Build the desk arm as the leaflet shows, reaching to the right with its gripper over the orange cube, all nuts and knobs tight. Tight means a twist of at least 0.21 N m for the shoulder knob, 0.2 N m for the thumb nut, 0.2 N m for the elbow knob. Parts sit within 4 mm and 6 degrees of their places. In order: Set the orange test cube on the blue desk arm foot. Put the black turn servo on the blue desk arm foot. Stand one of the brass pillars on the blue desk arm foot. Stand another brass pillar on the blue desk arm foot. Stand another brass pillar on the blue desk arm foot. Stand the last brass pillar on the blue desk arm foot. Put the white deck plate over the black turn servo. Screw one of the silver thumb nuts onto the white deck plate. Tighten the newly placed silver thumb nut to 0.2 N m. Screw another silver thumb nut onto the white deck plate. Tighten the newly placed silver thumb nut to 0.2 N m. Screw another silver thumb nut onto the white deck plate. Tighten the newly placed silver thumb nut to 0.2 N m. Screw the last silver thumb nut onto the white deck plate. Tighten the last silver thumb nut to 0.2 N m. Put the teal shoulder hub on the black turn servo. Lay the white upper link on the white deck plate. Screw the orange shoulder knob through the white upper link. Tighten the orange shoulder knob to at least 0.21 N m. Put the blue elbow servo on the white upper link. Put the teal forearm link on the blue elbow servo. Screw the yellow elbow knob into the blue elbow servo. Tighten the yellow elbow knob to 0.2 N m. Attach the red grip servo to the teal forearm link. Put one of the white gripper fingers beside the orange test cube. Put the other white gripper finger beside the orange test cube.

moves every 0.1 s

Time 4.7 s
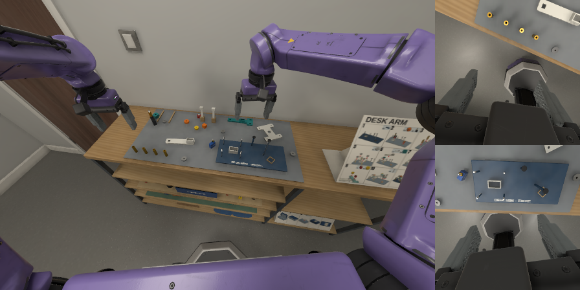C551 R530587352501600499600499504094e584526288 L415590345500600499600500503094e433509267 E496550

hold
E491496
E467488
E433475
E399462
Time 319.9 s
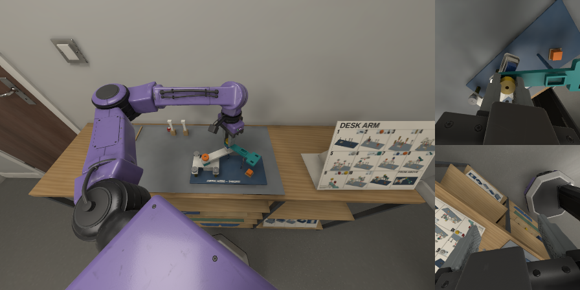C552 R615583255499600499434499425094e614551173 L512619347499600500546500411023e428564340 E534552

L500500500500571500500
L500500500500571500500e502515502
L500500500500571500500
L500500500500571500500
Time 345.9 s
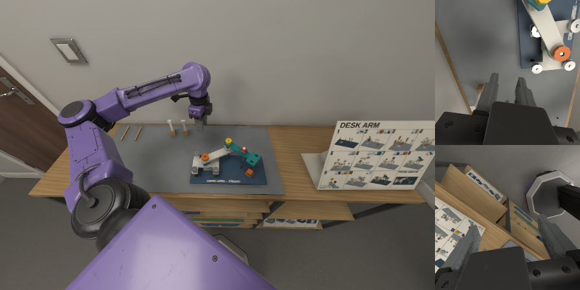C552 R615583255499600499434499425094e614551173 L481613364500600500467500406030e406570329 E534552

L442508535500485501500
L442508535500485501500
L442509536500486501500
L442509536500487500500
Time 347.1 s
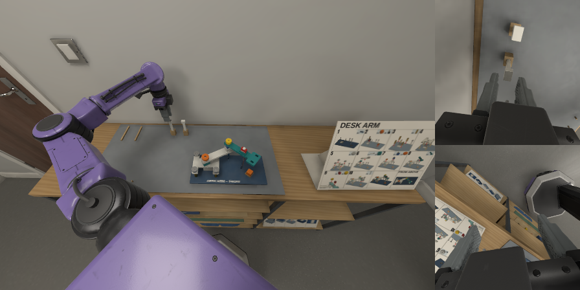C552 R615583255499600499434499425094e614551173 L439624391499600500495500400030e396573320 E534552

hold
hold
L501507500500501500500
L502513500500502500500
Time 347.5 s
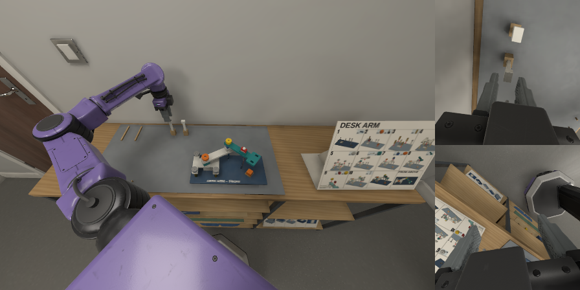C552 R615583255499600499434499425094e614551173 L439625392499600500495500400030e396573320 E534552

L502517499
L501515499
L500510499
hold
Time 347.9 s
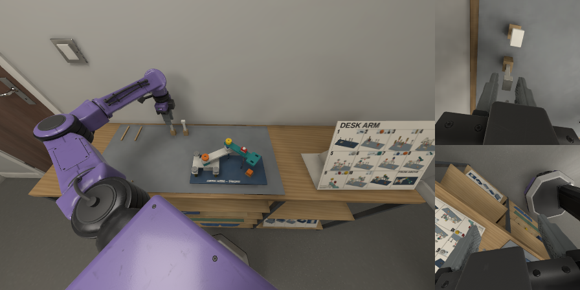C552 R615583255499600499434499425094e614551173 L439630391499600500494500400030e396573320 E534552

L500501500
hold
L500500500500501500470
hold
hold
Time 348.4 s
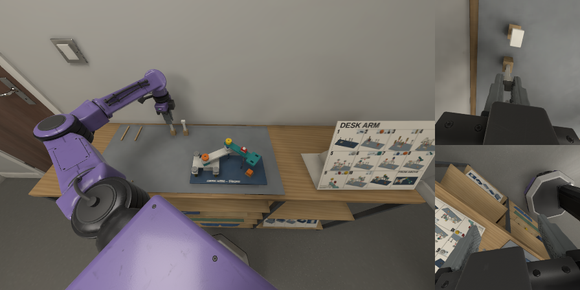C552 R615583255499600499434499425094e614551173 L439630391499600500493500400016e396574320 E534552

hold
L500498500
L500490500
L501481500
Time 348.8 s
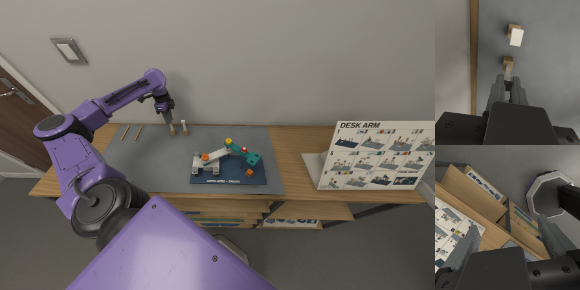C552 R615583255499600499434499425094e614551173 L439629391499600500493500400013e396573320 E534552

L501472500
L501469499
L500471500
L500478500
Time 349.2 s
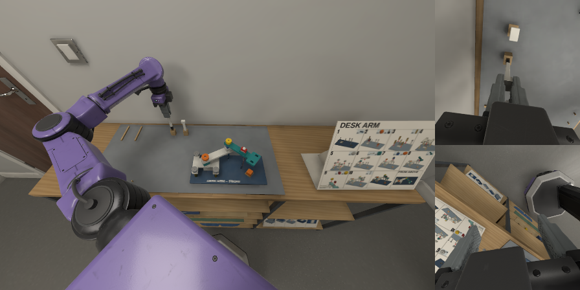C552 R615583255499600499434499425094e614551173 L440618391499600501493501400013e396572321 E534552

L500487500
L500494500
hold
hold
hold
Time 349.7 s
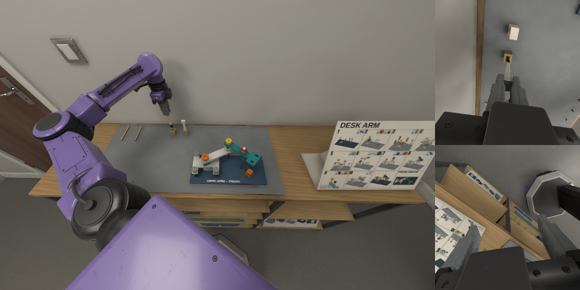C552 R615583255499600499434499425094e614551173 L440616391499600500493500400013e397572321 E534552

L500487500
L502473499
L508458495
L518454489
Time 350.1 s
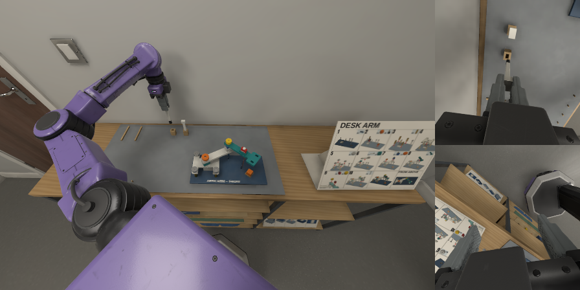C552 R615583255499600499434499425094e615551173 L441606390499600501493501400013e398571322 E534552

L533462480500501500500
L546474473499503500500
L554485468499506500500e509497510
L557488466499509500500e513496512
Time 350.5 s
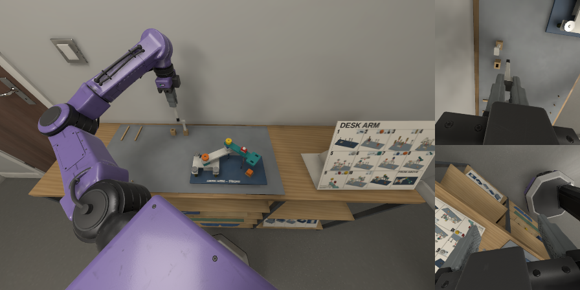C552 R615583255499600499434499425094e614551173 L456597381499600501489501401013e400569324 E534552

L558490465499510500500e516496514
L558489465499511500500
L558489465499512500500
L557489465500512500500
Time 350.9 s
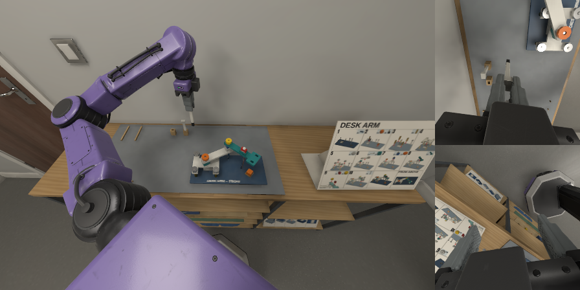C552 R615583255499600499434499425094e614551173 L473594370499600501477500403013e407566329 E534552

L557489465500512499500
L558489465500512499500e531488518
L558489465499512499500e537488519
L557488465499512500500e540487518
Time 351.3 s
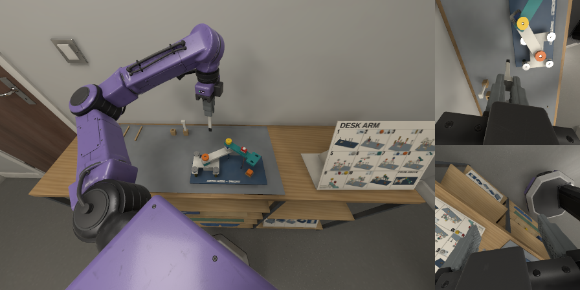C552 R615583255499600499434499425094e614551173 L495589357499600501462500408013e417562335 E534552

L557489466499512500500e543486516
L557489467500512499500e546486514
L557489467500512499500e548485511
L557488467500512499500e550485508
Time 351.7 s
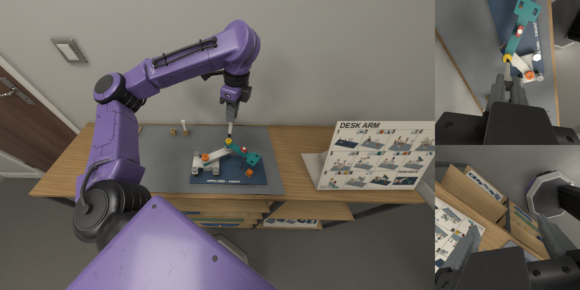C552 R615583255499600499434499425094e614551173 L514586345499600501449500414013e433557340 E534552

L557489466500512499500e554486505
L557492466500511499500e554491503
L551503470500510499500
L542516475500508499500
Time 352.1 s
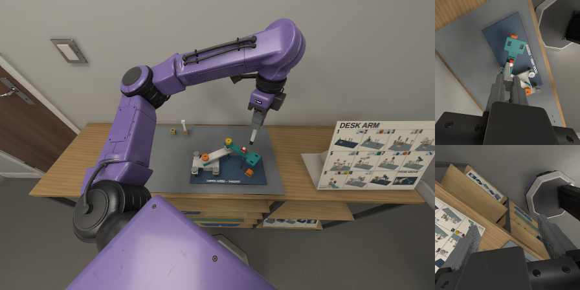C552 R615583255499600499434499425094e614551173 L531583334499600501439500421013e452553341 E534552

L527526484500506499500
L513528492
L504523498
L500517500e500514503
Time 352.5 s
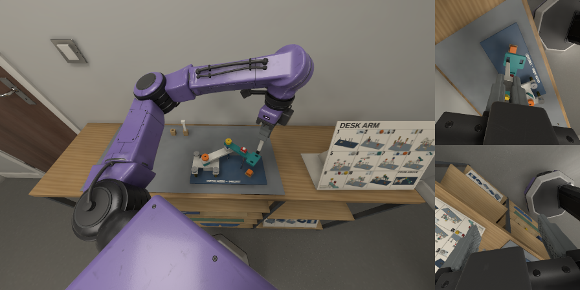C552 R615583255499600499434499425094e614551173 L538593330499600501435500424013e458557342 E534552

hold
L500504500
hold
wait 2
L499503500
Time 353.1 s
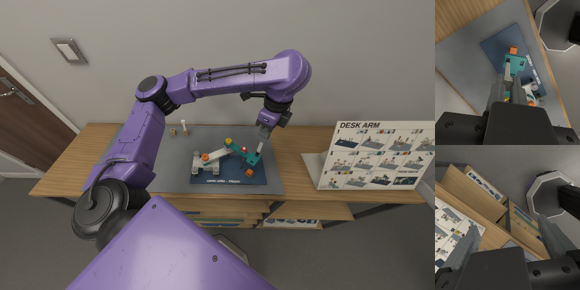C552 R615583255499600499434499425094e614551173 L538594330500600501435501424013e458559342 E534552

L499506500500501500500
L499509500
L500510500
L500507500
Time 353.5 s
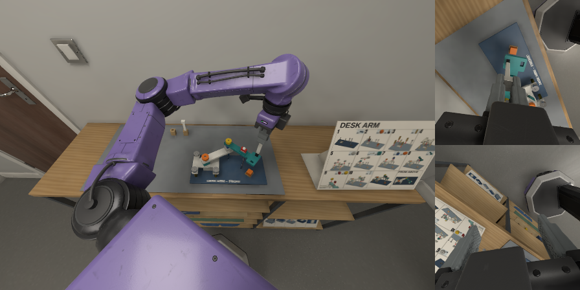C552 R615583255499600499434499425094e614551173 L538597330500600501434501425013e458561343 E534552

hold
hold
hold
L500512500
L500523500
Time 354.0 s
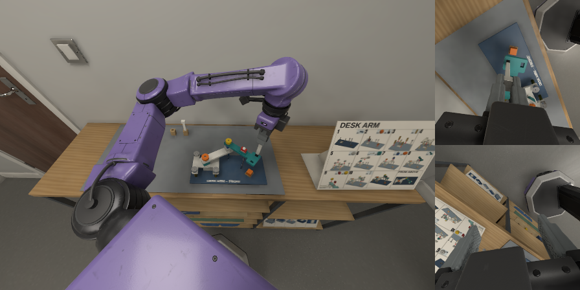C552 R615583255499600499434499425094e614551173 L538598330500600501434501425013e457562343 E534552

L500534500e499523503
L500535500e498526503
L500536500
L501534500500499500500
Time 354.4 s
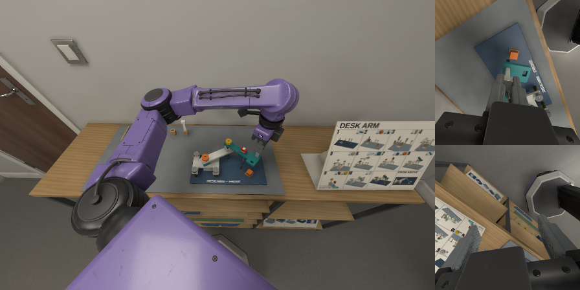C552 R615584255499600499434499425094e614551173 L538611330500600501434500425013e457570344 E534552

L500528500
L500520500
L500510500
hold
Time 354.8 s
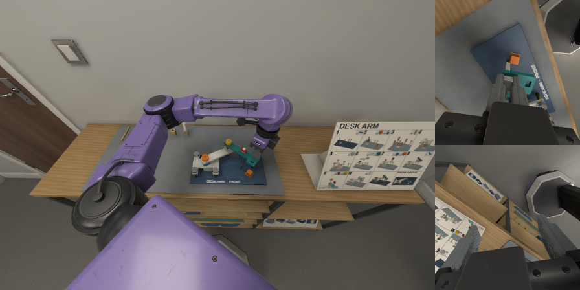C552 R615584255499600499434499425094e614551173 L538619330499600501435500424013e457575344 E534552

hold
hold
L500500499500500500515
L500500500500500500510
hold
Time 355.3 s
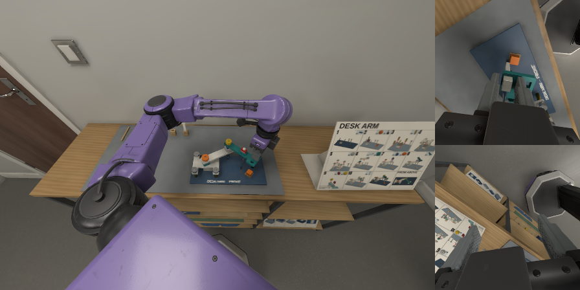C552 R615584255499600499434499425094e614551173 L538620330499600501435500424028e457575344 E534552

hold
L499492500
Re499500500 L499479501e500490500
L491469507500498500507e493484500
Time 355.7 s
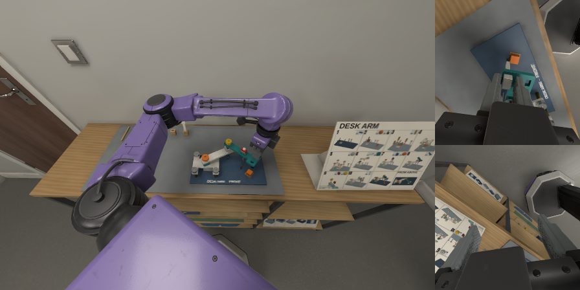C552 R615584255499600499434499425094e614551173 L538617330500600501435500424023e456573344 E534552

L477469517500494500500e478484500
L461478527500490500500e461487499
L451491535500487500500e450495497
L445501539500486500500e446502494
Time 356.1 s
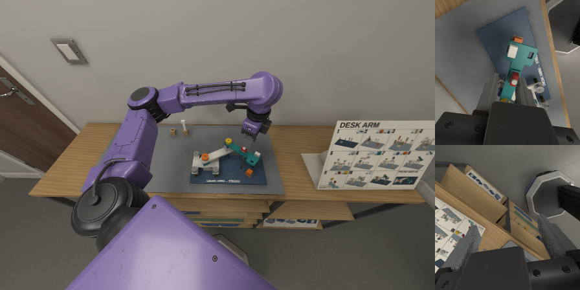C552 R615583255499600499434499425094e614550173 L528608338500600501442501418030e446568344 E534552

L443505540499486501500e446506491
L443506540499486501500e448506488
L443507540500486501500e453508486
L443507540500486501500
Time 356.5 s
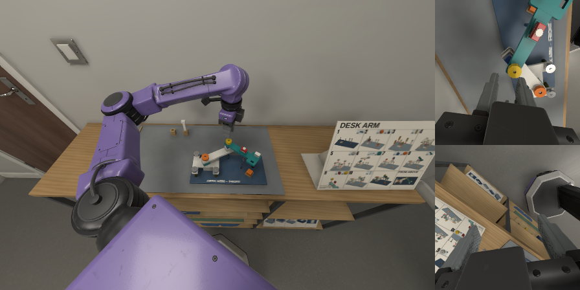C552 R615583255499600499434499425094e614551173 L509610352500600500457500410030e427571340 E534552

L443507540500486501500
L443506540500485500500
L443506540500485500500
L443506540501486501500
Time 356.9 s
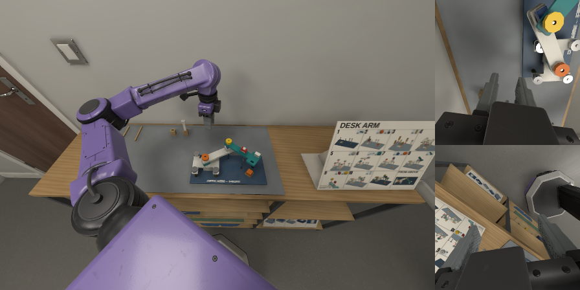C552 R615583255499600499434499425094e614551173 L489612366500600500474500404030e414572334 E534552

L443506541501486501500
L444506541500487501500
L444506541500489500500e485504489
L448510538500492500500e488505491
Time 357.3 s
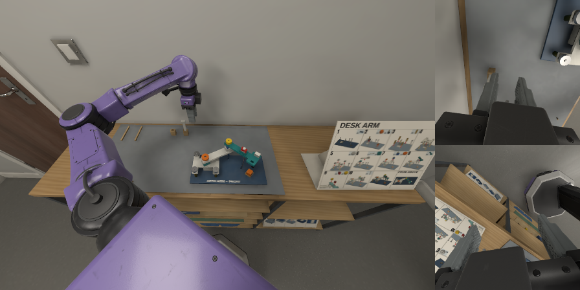C552 R615583255499600499434499425094e614551173 L470614381499600500489500401030e406572329 E534552

L455517532e490505493
L467523523e493504495
L482526513e497504497
L493521506e498504499
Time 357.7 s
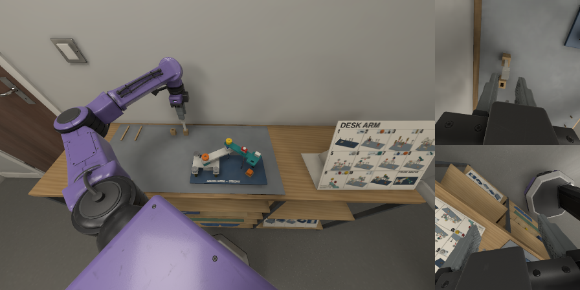C552 R615583255499600499434499425094e614550173 L458619390500600500493500400030e404573327 E534552

hold
hold
hold
L500500499
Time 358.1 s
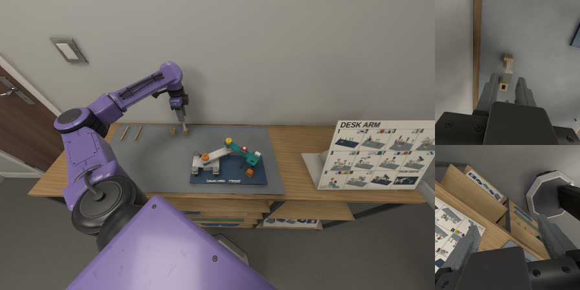C552 R615583255499600499434499425094e614550173 L457623391499600500493500400030e404574327 E534552

hold
L500504499
L500511499500498500500
L500516499
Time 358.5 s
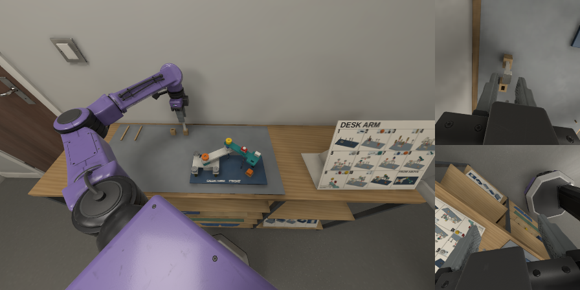C552 R615583255499600499434499425094e614550173 L457625390499600500494500400030e403574327 E534552

L500517500500498500500
L500513500
hold
hold
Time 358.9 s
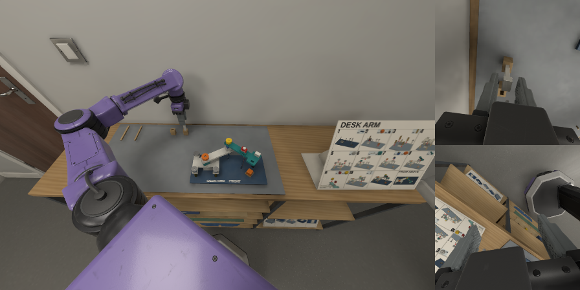C552 R615583255499600499434499425094e614550173 L457630390499600500495500400030e403575327 E534552

hold
L500500500500500500470
hold
hold
hold
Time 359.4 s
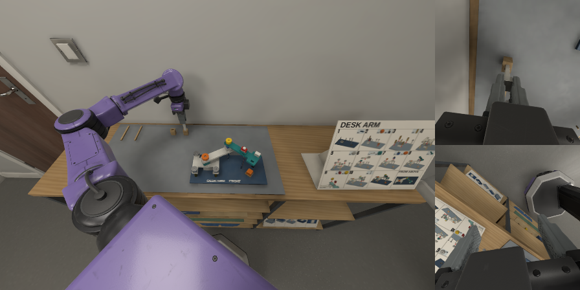C552 R615583255499600499434499425094e614550173 L457629390499600500495500400013e403575327 E534552

L500498500
L500490500
L500480500
L500472500
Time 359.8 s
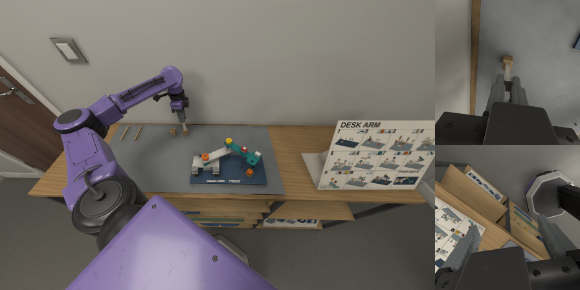C552 R615583255499600499434499425094e614550173 L457626390499600500495500400013e403574327 E534552

L500468500
L500472500
L500478500
L500488500
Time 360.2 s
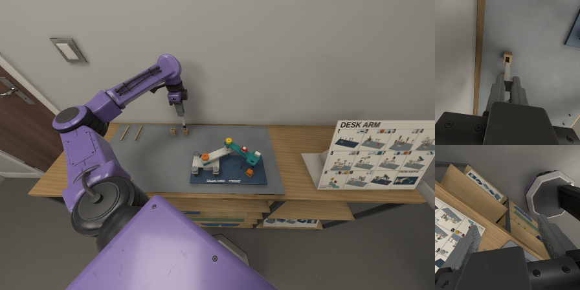C552 R615583255499600499434499425094e614550173 L457616390499600500495500400013e404572327 E534552

L500494500
hold
hold
hold
L500486500
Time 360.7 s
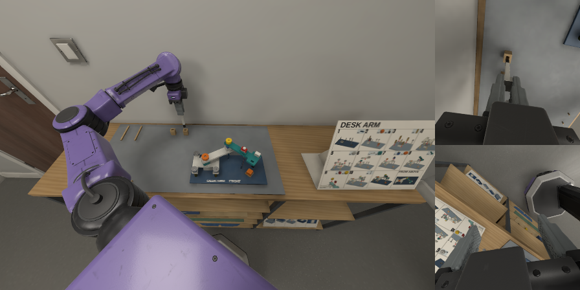C552 R615583255499600499434499425094e614550173 L457615390499600500495500400013e404572328 E534552

L501471500
L502454499
L504448496e509493508
L515452486500501501500e510491507
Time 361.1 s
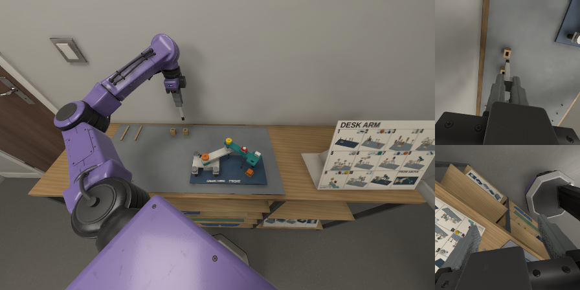C552 R615583255499600499434499425094e614550173 L458600390500600500495500400013e406570329 E534552

L527463476500502501500e509491506
L540476466500506501500e509491506
L547485460500509500500e510495507
L552490456499512500500e512494508
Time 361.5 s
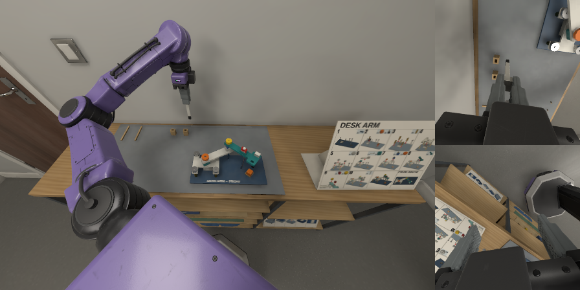C552 R615583255499600499434499425094e614550173 L471592378499600501488501401013e409568331 E534552

L552492455499513499500e516493510
L552493455499514500500
L552493455499514500500
L552493455499514500500
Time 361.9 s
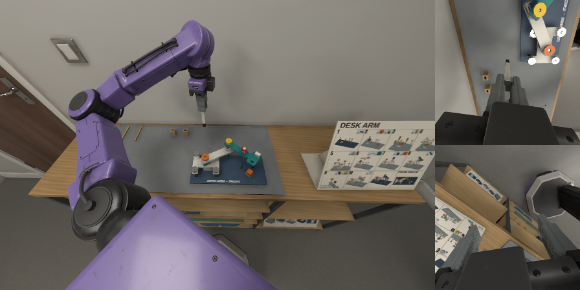C552 R615583255499600499434499425094e614550173 L488589362498600501472500404013e415565334 E534552

L552493455499514499500e530491514
L552492455499514499500e534491514
L552492455500514499500e539491514
L552493456500514500500
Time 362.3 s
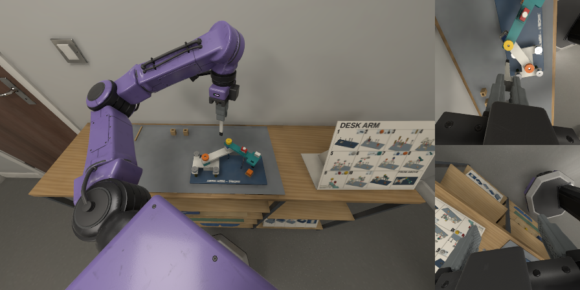C552 R615583255499600499434499425094e614550173 L506587347499600501456500410013e427561339 E534552

L552494456500514500500
L552494456499514500500e548488508
L551495456499514499500e550492506
L547502459499513499500e548498504
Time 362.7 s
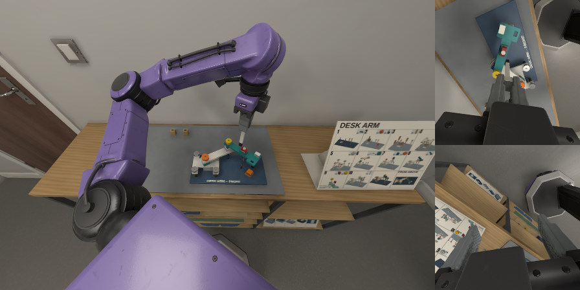C552 R615583255499600499434499425094e614551173 L523585331498600501442500419013e443557342 E534552

L542511464500511499500e543505503
L528520475500508499500
L515524486
L504523495
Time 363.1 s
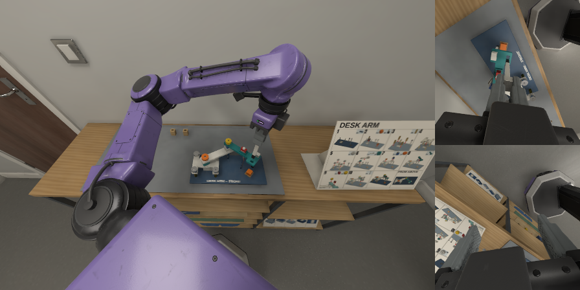C552 R615583255499600499434499425094e614550173 L532591323499600501435500424013e455559343 E534552

L501518499
L500510501
hold
L500501500
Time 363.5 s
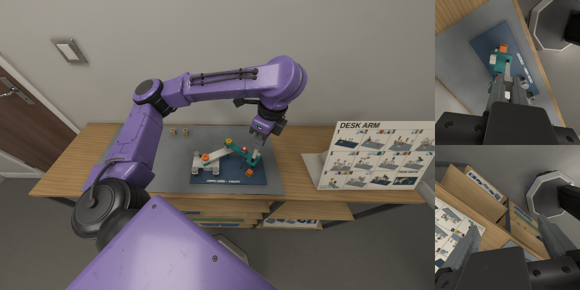C552 R615583255499600499434499425094e614551173 L532595323499600501435500424013e455562343 E534552

hold
hold
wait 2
L500502500
L499504499
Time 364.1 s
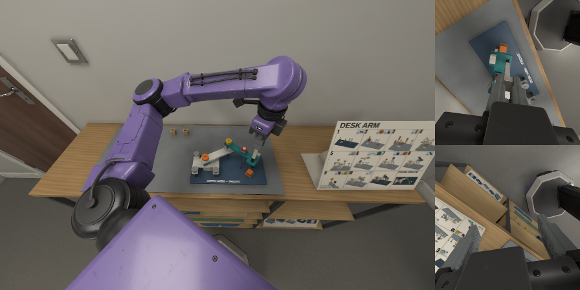C552 R615583255499600499434499425094e614551173 L532595323499600501435500424013e455562343 E534552

L499507499
L499508499
L500507500
hold
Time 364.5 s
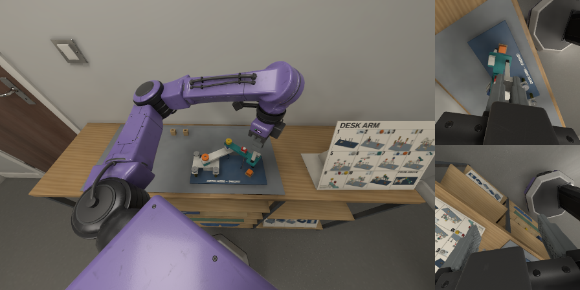C552 R615583255499600499434499425094e614551173 L532597323499600501435500424013e454564343 E534552

hold
hold
L500511500e501510501
L500523500e500520502
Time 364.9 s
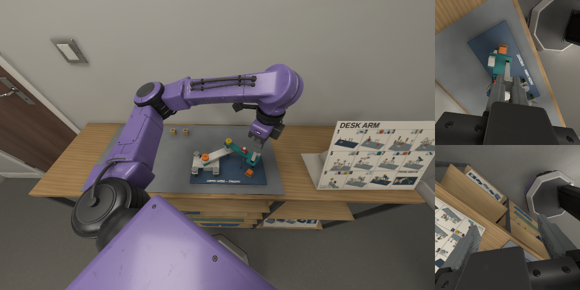C552 R615583255499600499434499425094e614551173 L532600323499600501435500424013e454564344 E534552

L500533500
L500536500
L499536500
L500534500e497525500
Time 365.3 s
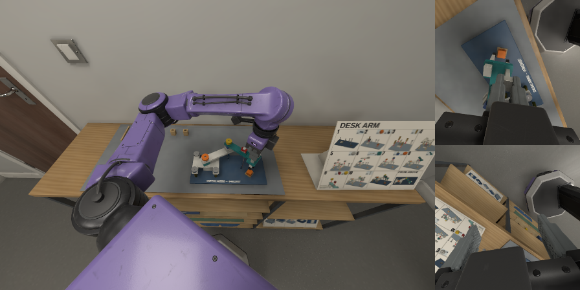C552 R615583255499600499434499425094e614551173 L532611323499600501435500424013e454573344 E534552

L500527500
L500520500
L500511500
hold
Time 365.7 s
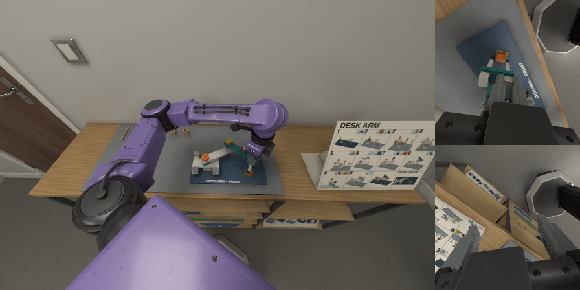C552 R615583255499600499434499425094e614551173 L532619323499600501435500424013e453579344 E534552

hold
hold
L500500500500500500514
L500500500500500500510
hold
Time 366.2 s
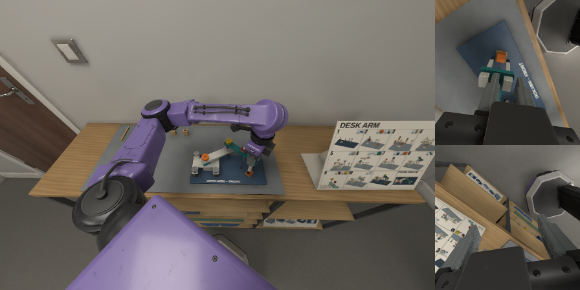C552 R615583255499600499434499425094e614551173 L532619323499600501435500424027e453579344 E534552

hold
L500497500
L499486500
L497472499
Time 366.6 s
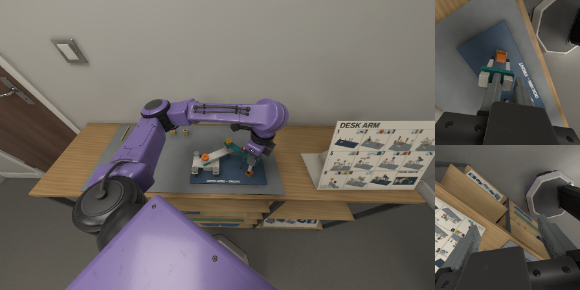C552 R615583255499600499434499425094e614551173 L532618323499600501435500424023e453578344 E534552

L490457494e496471500
L482449488e489466499
L474449483e482467498
L471455482
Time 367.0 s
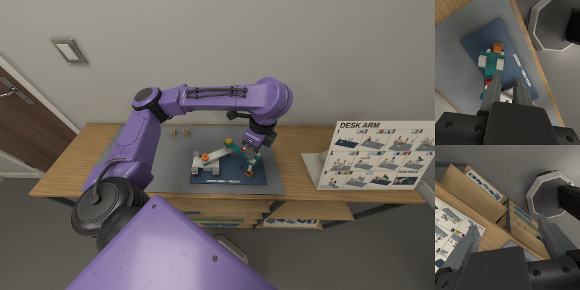C552 R615583255499600499434499425094e614550173 L527602320500600501435501424023e450567344 E534552

L474465484
L481475487
L489485492
hold
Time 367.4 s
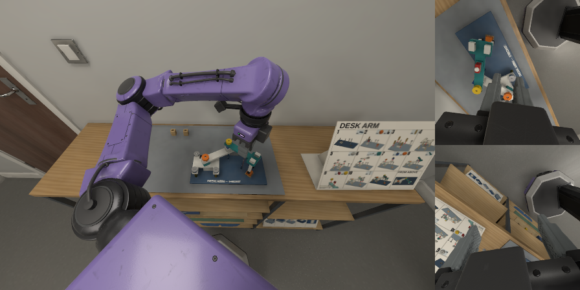C552 R615584255499600499434499425094e614551173 L520592315500600501435501424023e445560343 E534552

hold
hold
hold
hold
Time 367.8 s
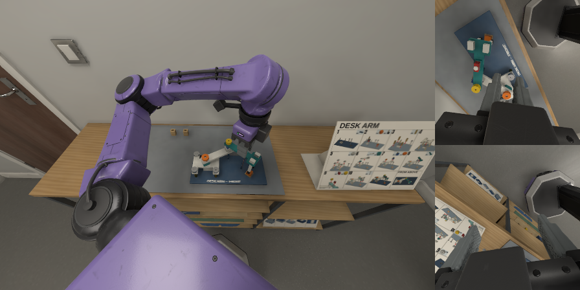C552 R615584255499600499434499425094e614551173 L519591315499600501435500424023e444559342 E534552

hold
hold
hold
hold
